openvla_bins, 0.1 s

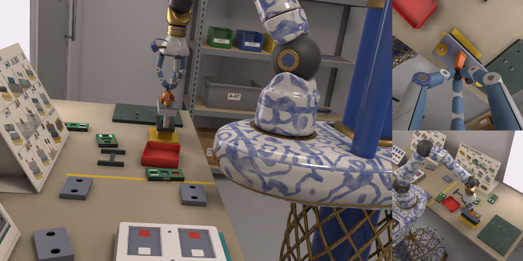R -80 -146 1357, -13 95 28, -33 -31 89, 10, tips 0 -13 146, 12 6 146, -11 6 146. Base. Camera 426, 12 -95 -29

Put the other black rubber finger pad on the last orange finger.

127 129 128 128 128 128 0 128 128 128 128 128 128 128 128 128 128 128 128
